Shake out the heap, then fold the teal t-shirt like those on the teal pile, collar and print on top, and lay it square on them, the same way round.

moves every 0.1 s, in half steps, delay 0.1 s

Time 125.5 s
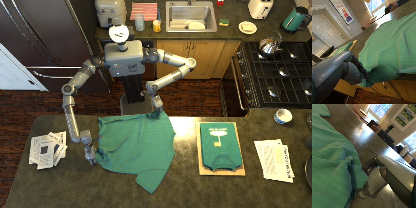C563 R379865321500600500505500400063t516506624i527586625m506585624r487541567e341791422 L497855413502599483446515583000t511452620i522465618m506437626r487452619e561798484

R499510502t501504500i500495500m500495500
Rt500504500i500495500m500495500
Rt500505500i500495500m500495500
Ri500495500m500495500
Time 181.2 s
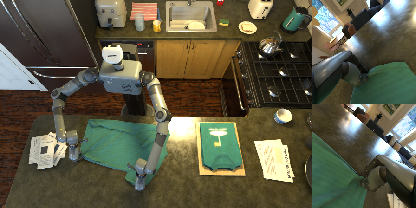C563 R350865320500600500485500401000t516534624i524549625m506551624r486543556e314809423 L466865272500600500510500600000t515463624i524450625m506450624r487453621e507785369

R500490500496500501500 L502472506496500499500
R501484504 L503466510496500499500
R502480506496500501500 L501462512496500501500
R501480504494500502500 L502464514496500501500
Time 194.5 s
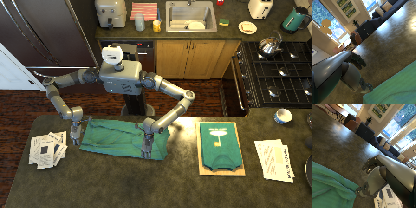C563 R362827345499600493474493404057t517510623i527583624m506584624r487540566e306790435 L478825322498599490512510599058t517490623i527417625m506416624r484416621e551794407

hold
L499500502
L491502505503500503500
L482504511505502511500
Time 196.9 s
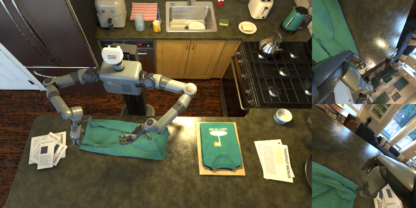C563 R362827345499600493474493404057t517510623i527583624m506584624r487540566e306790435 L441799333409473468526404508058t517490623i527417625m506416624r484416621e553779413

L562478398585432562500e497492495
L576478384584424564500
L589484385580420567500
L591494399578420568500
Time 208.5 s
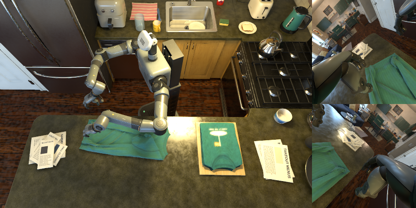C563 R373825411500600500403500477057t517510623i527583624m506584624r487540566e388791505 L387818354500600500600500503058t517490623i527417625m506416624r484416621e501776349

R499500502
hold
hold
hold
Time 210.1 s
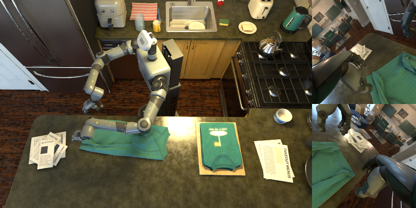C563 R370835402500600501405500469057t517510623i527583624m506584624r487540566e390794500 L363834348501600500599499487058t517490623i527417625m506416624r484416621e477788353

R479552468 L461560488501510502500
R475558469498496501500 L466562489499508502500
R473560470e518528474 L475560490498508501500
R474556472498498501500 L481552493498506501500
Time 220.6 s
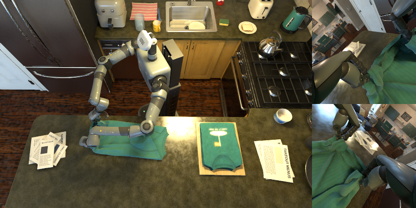C563 R379846387500600500407500464000t515535624i524549624m506549626r486543557e396793486 L373847342500600500597500476001t516468624i524451624m506450626r487452621e481794353

R540466495 L540466493
R540466495e507492486 L540466495
R540468495 L540466493
R538472494 L538470494
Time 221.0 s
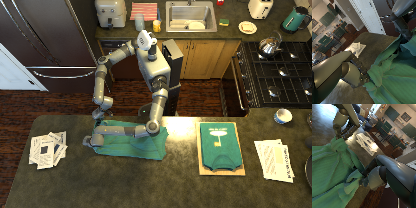C563 R388839386500600500406500465000t515535624i524549624m506549626r486543557e397790484 L381839340500600500597500476001t516468624i524451624m506450626r487452621e490788350

R534474495 L532474495
R526480497 L526482497
R516486498e503486495 L518486497
R508492498e501488498
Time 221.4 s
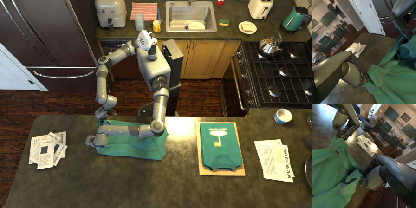C563 R395833384500600500406500465000t515535624i524549624m506549626r486543557e398788481 L388834339500600500597500476001t516468624i524451624m506450626r487452621e498784349

Re501496498 L502498499
hold
hold
hold
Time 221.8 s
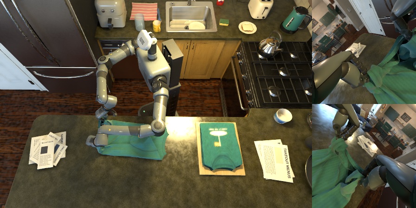C563 R395833384500600500406500465000t515535624i524549624m506549626r486543557e399786481 L389833339500600500597500476001t516468624i524451624m506450626r487452621e499783349

R501500502
hold
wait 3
R506496500 L506496500e504508499
R515490500 L512490499e510504499
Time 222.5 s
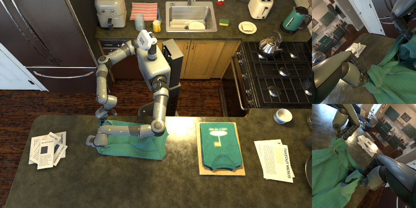C563 R395833384500600500407500465000t515535624i524549624m506549626r486543557e399787481 L389833339500600500597500476001t516468624i524451624m506450626r487452621e498783349

R523484500 L522484498e518492499
R531480500e504478493 L528478497e527480501
R537478500 L536478496
R539474500e509472487 L540474493499498498500
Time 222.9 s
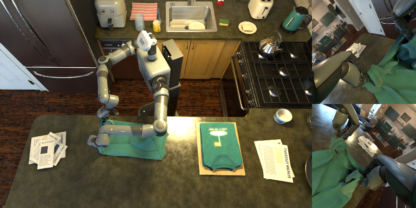C563 R400830384500600500407500464000t515535624i524549624m506549626r486543557e399785480 L393830339500600500597500476001t516468624i524451624m506450626r487452621e503782349

R541474499500498500500e508476485 L540472495
R541474499e509472489 L540472495
R542474501e511462489 L540474495
R541474499502498499500 L540472495
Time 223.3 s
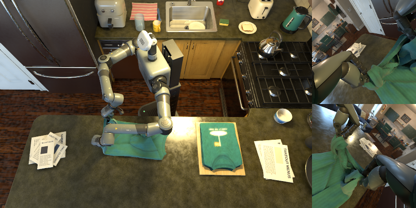C563 R409824384500600500407500464000t515535624i524549624m506549626r486543557e401779477 L402824337500600500597499477001t516468624i524451624m506450626r487452621e511776350

R541474499 L540472495
R543474499e517472485 L542474493500498500500
R543476497e518462489 L542476493
R543476499500498500500e520460488 L542474495
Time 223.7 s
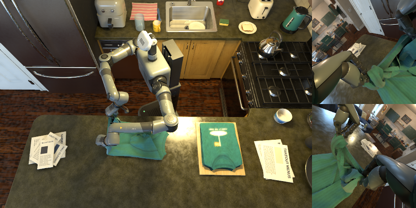C563 R418819383500600500407500463000t515535624i524549624m506549626r486543557e404773474 L410818336500600500597500477001t516468624i524451624m506450626r487452621e519769352

R543476499e520460490 L542476495
R541476497e522468488 L540476495502498499500
R536478496e522472488 L538478494
R532482497e520474490 L534482495
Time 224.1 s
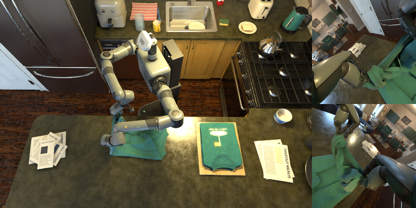C563 R427813382500600500407500462000t515535624i524549624m506549626r486543557e409764471 L420813334500600500598500478001t516468624i524451624m506450626r487452621e526762357

R525486500e515480494 L524486498
R516490500500498500500e509490495 L516490498
R508494500e504494499
L502500499
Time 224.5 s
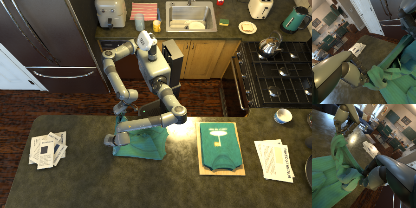C563 R433810382500600500408500462000t515535624i524549624m506549626r486543557e413760469 L425810334500600500598500478001t516468624i524451624m506450626r487452621e530757360

hold
hold
L501498502
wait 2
R498500501 L498500501
L496500501 B500500502
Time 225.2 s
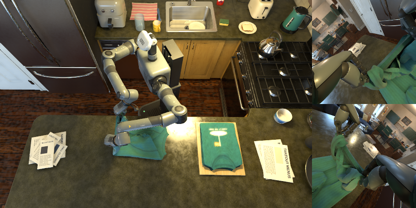C563 R434810382500600500408500461000t515535624i524549624m506549626r486543557e413760469 L426810334500600500598500478001t516468624i524451624m506450626r487452621e530757360

R499500502 B500500503
R499500502500502500500 L499500502 B500500505
R497500503 L497498503 B500500506
R497498503 L493498504 B500500507
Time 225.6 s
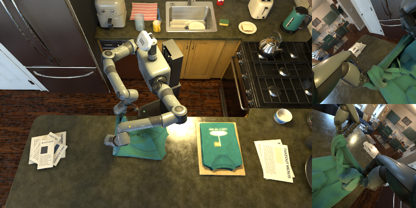C563 R434810381500600500408500461000t515535624i524549624m506549626r486543557e413760469 L426810333500600500598500479001t516468624i524451624m506450626r487452621e530757360

R493498506500502500500 L491500505500502500500 B500500507
R491500506 L488500508 B500500508
R489500507500502500500 L486498508498504501500 B500500509
R488500508500504500500 L484498510 B500500510
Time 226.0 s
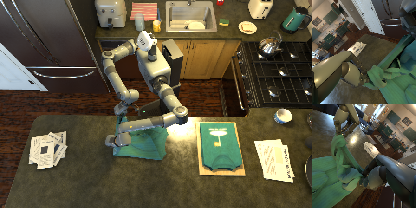C563 R435810381500600500408500460000t515535624i524549624m506549626r486543557e412760468 L427810333500600500598500480001t516468624i524451624m506450626r487452621e532759359

R488500509500504500500 L482498509500504500500 B500500511
R488500509500504500500 L480500512500504500500 B500500512
R486498510500504500500 L478500512500504500500 B500500513
R484498510500504500500 L476500513500504500500 B500500514
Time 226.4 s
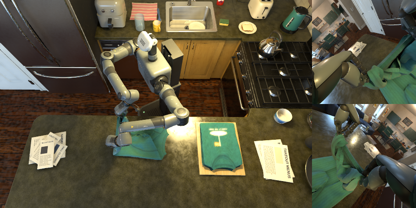C563 R435810380500600500408500460000t515535624i524549624m506549626r486543557e411760466 L428810332500600500598500480001t516468624i524451624m506450626r487452621e533762358

R483500513500506500500 L475498513500506500500 B500500514
R481500513500506500500 L473498514500506500500 B500500515
R479500514500506500500 L471500514500506500500 B500500516
R479500514502506499500 L469500517500506500500 B500500517
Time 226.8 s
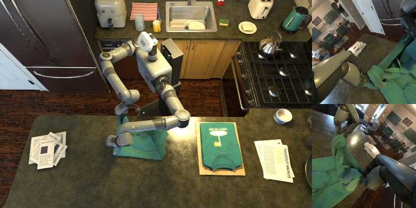C563 R436810380500600500409500460000t515535624i524549624m506549626r486543557e409759465 L429810332501600500598499481001t516468624i524451624m506450626r487452621e535766357

R479498514502506499500 L467500517500506500500 B500500517
R478498516500506500500 L465498518498506501500 B500500518
R478500516500506500500 L465498518498506501500 B500500519
R476500517500508500500 L463500518500508500500 B500500520
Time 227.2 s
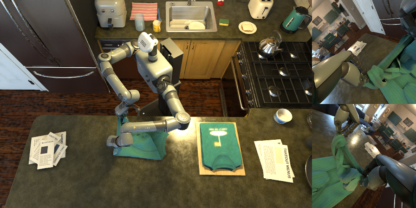C563 R436810380500600500409500459000t515535624i524549624m506549626r486543557e407759463 L430810331501600500598499481001t516468624i524451624m506450626r487452621e535770355

R476500517500508500500 L462500519501508502500 B500500520
R473498516500508500500 L462500519500508500500 B500500521
R472498518500508500500 L458498522500508500500 B500500522
R470500520500508500500 L456498522500508500500 B500500522
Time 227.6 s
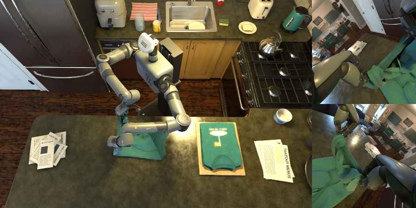C563 R437810379500600500409500459000t515535624i524549624m506549626r486543557e404759460 L431810331501600500598499482001t516468624i524451624m506450626r487452621e536775354

R470500520500508500500 L456498522500508500500 B500500522
R468500521500508500500 L454500523498508501500 B500500522
R468500521501510502500 L455500525498508501500 B500500523
R470500520502510501500 L454498523501510502500 B500500524
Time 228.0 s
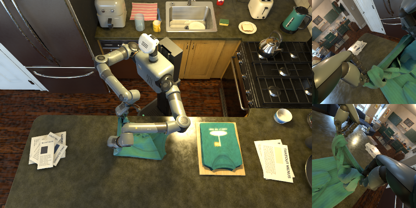C563 R437810379500600499409500458000t515535624i524549624m506549626r486543557e401759458 L431810331501600500598499482001t516468624i524451624m506450626r487452621e536779354

R470498519502508499500 L454498523501510502500 B500500524
R468498519500508500500 L454500523500508500500e459502493 B500500524
R466500522500510500500 L451500526500508500500 B500500524
R465500524500510500500 L449498526498510501500 B500500525
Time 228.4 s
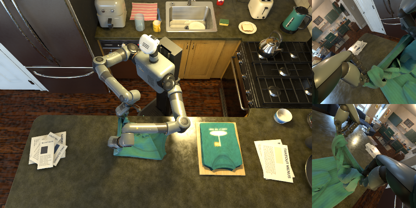C563 R438810379500600500409500458000t515535624i524549624m506549626r486543557e399759454 L432810330500600500598500483001t516468624i524451624m506450626r487452621e536781354

R467498523500510500500 L451498526498510501500 B500500525
R466498522500510500500e477508521 L450498524500510500500 B500500525
R466500522500510500500 L449500524500510500500 B500500525
R465500522500510500500 L449500524500510500500 B500500524
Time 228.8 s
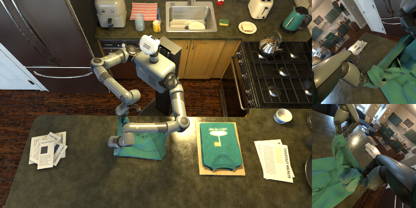C563 R438810379500600500409500458000t515535624i524549624m506549626r486543557e396760451 L432810331501600500598499483001t516468624i524451624m506450626r487452621e535782355

R465500522502510499500 L449500526500510500500 B500500524
R465500524502510499500 L449498526498510501500 B500500525
R467500523500510500500 L450498524498510501500 B500500525
R468500521501510502500 L450498524501508502500 B500500525
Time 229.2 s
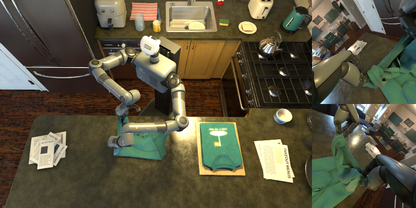C563 R437810379501600500409501458000t515535624i524549624m506549626r486543557e393760448 L432810331501600500598499482001t516468624i524451624m506450626r487452621e534783357

R466500522501510502500 L451500526501508502500 B500500524
R466500522500510500500 L451500526500510500500 B500500524
R465498522500510500500 L449500526500510500500 B500500524
R465498522500508500500 L449498524498510501500e455492502 B500500524
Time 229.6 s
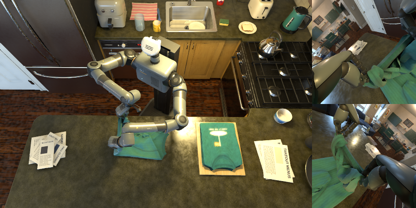C563 R438810379500600500409500458000t515535624i524549624m506549626r486543557e391760445 L432810330500600500599500483001t516468624i524451624m506450626r487452621e533784359

R466500522500508500500 L450500524498510501500e457490503 B500500523
R468500521502510499500 L452498523500510500500 B500500522
R468500521502510499500 L453500525500508500500 B500500522
R468498521500510500500 L452498523501508502500 B500500522
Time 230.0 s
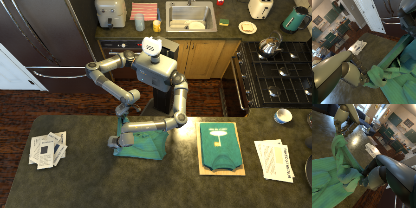C563 R437810379500600500409500458000t515535624i524549624m506549626r486543557e389760443 L431810331501600500598499482001t516468624i524451624m506450626r487452621e531783362

R470500520500508500500 L454500523500508500500 B500500522
R472500520501508502500 L456498522498508501500 B500500521
R470498519501508502500 L458500522498508501500 B500500520
R470498519500508500500 L458500522500510500500 B500500519
